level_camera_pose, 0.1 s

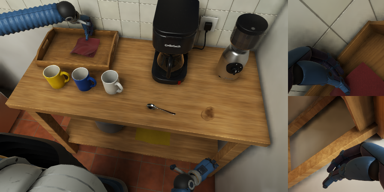R 296 1052 244, 40 91 14, 70 -40 59, 15, tips 15 27 144, 23 56 142, 6 56 142, -11 57 138. L -333 768 916, -1 100 -3, -23 -3 -97, 26, tips 14 -21 144, 23 -62 142, 6 -64 142, -11 -63 137. Camera 1667, -1 84 55, 100 2 0
R574763311540591514570460559015t500500500i500500500m500500500r500500500 L417692479499600497477497403026t500500500i500500500m500500500r500500500

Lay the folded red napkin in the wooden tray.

L418683476501600503477503403026i500499500m500502500
